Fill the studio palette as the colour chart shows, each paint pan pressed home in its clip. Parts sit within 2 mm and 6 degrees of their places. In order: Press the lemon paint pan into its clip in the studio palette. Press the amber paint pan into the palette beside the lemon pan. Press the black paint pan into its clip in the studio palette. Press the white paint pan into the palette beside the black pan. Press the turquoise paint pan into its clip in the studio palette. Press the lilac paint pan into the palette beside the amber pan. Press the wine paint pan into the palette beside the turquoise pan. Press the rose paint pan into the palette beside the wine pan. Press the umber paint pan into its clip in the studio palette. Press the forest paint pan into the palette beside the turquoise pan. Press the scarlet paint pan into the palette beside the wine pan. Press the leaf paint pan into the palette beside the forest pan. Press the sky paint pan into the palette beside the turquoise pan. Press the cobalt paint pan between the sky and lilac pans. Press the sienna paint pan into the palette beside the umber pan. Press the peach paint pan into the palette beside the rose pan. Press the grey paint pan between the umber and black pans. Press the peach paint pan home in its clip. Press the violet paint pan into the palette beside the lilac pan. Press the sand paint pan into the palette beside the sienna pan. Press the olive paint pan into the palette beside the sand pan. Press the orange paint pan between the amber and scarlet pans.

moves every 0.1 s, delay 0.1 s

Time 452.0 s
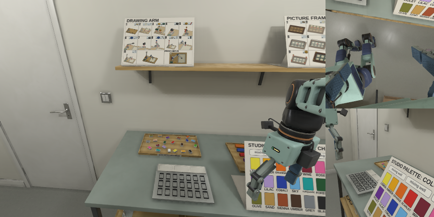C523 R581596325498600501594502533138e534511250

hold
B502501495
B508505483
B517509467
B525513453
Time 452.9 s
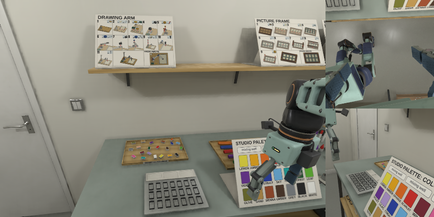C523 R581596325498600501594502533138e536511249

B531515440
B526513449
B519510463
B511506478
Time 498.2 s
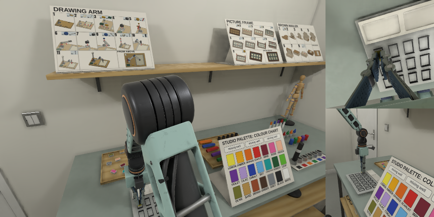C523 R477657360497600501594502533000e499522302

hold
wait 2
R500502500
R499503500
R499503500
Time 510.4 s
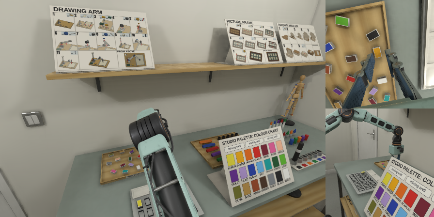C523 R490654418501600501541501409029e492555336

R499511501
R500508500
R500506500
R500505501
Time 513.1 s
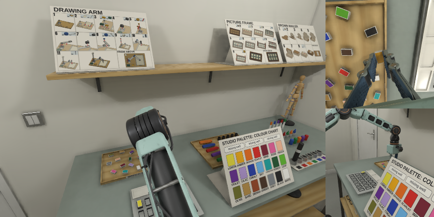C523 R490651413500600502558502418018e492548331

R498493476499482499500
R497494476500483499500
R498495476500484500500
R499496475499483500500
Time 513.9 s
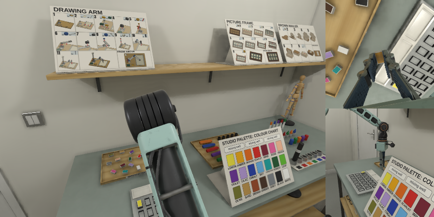C523 R488647393499600502591502459018e495531316

R498499476500483500500
R498499475499483500500
R498500476499484499500
R497501476500484500500
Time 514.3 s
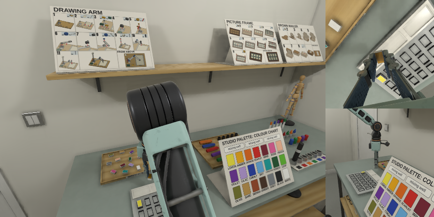C523 R488646383499600502599502484018e499525309

R497502475500483500500
R499503475499483500500
R499506476499483500500
R498510477499484500500
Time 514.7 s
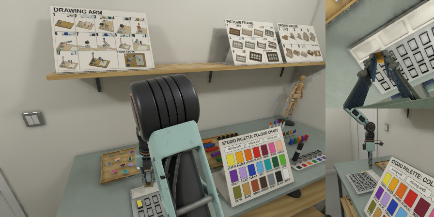C523 R486647372499600502599501510018e501521303

R497514482500486500500
R498518487500489500500
R500517492499493500500
R500513497
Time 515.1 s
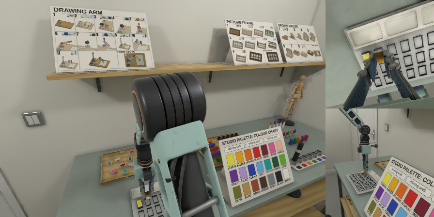C523 R485653364498600501595501531018e502520301

R500509499500500500500
R500506500
R500503500
hold
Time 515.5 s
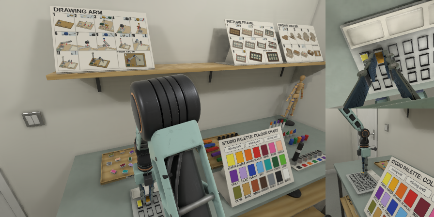C523 R485657363499600501594501533018e501522304

hold
R499501500
R499503500
hold
R500502500
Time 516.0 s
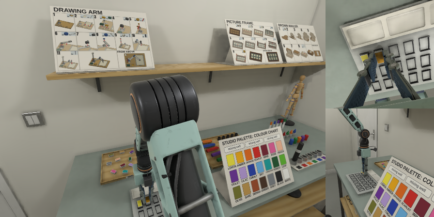C523 R485658363498600501594501533018e501522304

R500502500
R500503500
R501503500
R500503500
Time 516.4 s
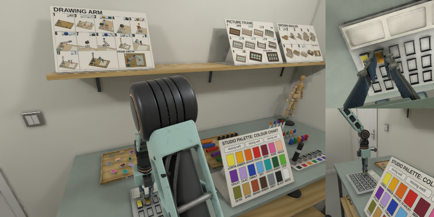C523 R485659363498600501594501533018e501522305

R500503500
R500503500
R500504500
R500505500
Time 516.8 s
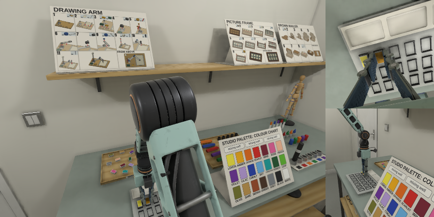C523 R485660363498600501594501533018e500523305

R500506500
R500507500
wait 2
R500505500
R500504500
R500502500
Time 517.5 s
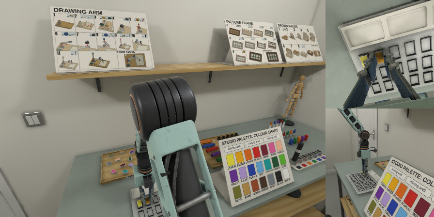C523 R485660364498600501594501533018e500523306

R500501500
R500500500
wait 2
R500500499500500500515
R500500499500500500506
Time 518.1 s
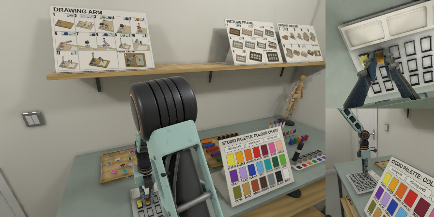C523 R485660363498600501594501533018e501523305

hold
hold
hold
hold
R500494501
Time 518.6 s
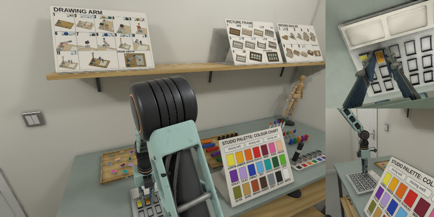C523 R485660363498600501594501533024e501522305

R501487502
R502479511500498500500
R504475521500496500505
R507478533500494500500
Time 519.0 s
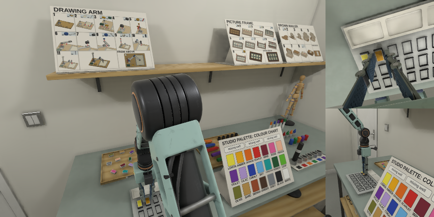C523 R485655365498600501594501534024e502521303

R510485542500493500500
R512491547500493499500
R512495548500493499500
R512497547500493500500
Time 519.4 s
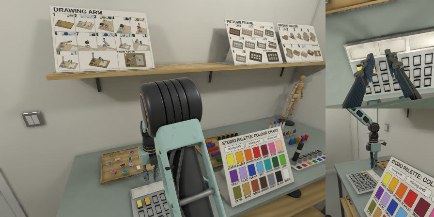C523 R489647382498600500590501543029e504525310

R513499546500493500500
R512502546501493500500
R511504548501494500500
R512507548501494500500
